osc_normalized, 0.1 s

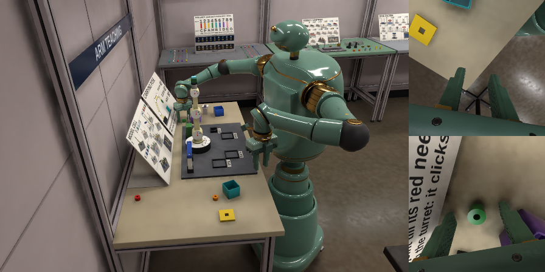R 474 -543 868, 1 1 -100, -95 -30 -1, 59. L 333 305 1050, -1 0 -100, -98 -21 1, 33. Base. Camera 753 1172 1727, -20 -84 -50, -97 26 -5

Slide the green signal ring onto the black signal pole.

[0.003, 0.001, 0.002, 0.000, 0.000, 0.000, 0.65, 0.000, 0.000, 0.000, 0.000, 0.000, 0.000, 0.41, 0.000, 0.000, 0.000]
